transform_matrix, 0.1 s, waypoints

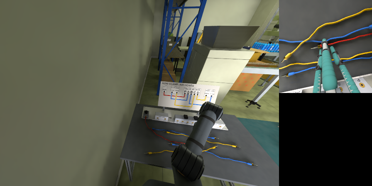R 512 -227 18, -23 1 -97, -47 87 12, 36. Base. Camera 25 184 856, 80 14 -58, 17 -99 0
matrix: -0.849 -0.475 -0.232 0.512 -0.490 0.872 0.010 -0.227 0.198 0.122 -0.973 0.018; gripper: 0.036
base: 0.000 0.000 0.000

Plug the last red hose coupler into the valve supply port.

matrix: -0.847 -0.475 -0.239 0.511 -0.492 0.871 0.011 -0.225 0.203 0.127 -0.971 0.014; gripper: 0.013
